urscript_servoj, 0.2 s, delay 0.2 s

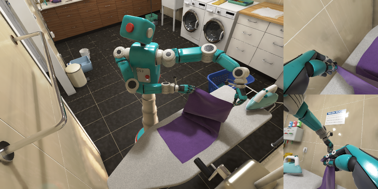R joints 56 -23 -101 80 125 19 -27, 123 321 1124, -39 84 -37, 53 54 65, 0, tips 9 27 83, 17 34 83, 2 32 85, -8 28 81, -17 30 72. L joints 65 109 -77 65 130 -50 -16, 215 523 1127, 16 -26 -95, -85 -53 0, 0, tips 10 -30 82, 14 -36 84, 2 -29 83, -8 -29 81, -18 -30 72. Torso joints 501. Camera 816 242 1771, -65 -24 -72, -25 96 -9
servoj([0.9744, -0.3972, -1.7691, 1.4023, 2.1743, 0.3280, -0.4685]) # right
rq_move(255) # right
set_thumb([0.009, 0.027, 0.083]) # right
set_index([0.017, 0.034, 0.083]) # right
set_middle([0.002, 0.032, 0.085]) # right
set_ring([-0.008, 0.028, 0.081]) # right
set_little([-0.017, 0.030, 0.072]) # right
servoj([1.1395, 1.8983, -1.3377, 1.1411, 2.2639, -0.8785, -0.2872]) # left
rq_move(255) # left
set_thumb([0.010, -0.030, 0.082]) # left
set_index([0.014, -0.036, 0.084]) # left
set_middle([0.002, -0.029, 0.083]) # left
set_ring([-0.008, -0.029, 0.081]) # left
set_little([-0.018, -0.030, 0.072]) # left
set_torso([0.501])

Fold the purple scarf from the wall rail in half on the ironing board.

servoj([0.9991, -0.3994, -1.7691, 1.4246, 2.2335, 0.3434, -0.5180]) # right
set_thumb([0.011, 0.042, 0.078]) # right
set_index([0.013, 0.024, 0.079]) # right
set_middle([0.003, 0.026, 0.081]) # right
set_ring([-0.008, 0.029, 0.080]) # right
set_little([-0.018, 0.030, 0.073]) # right
servoj([1.1729, 1.9088, -1.3290, 1.1479, 2.2389, -0.9003, -0.2716]) # left
rq_move(254) # left
set_thumb([0.011, -0.043, 0.078]) # left
set_index([0.013, -0.027, 0.081]) # left
set_middle([0.003, -0.026, 0.082]) # left
set_ring([-0.008, -0.030, 0.081]) # left
set_little([-0.017, -0.030, 0.072]) # left
set_torso([0.457])
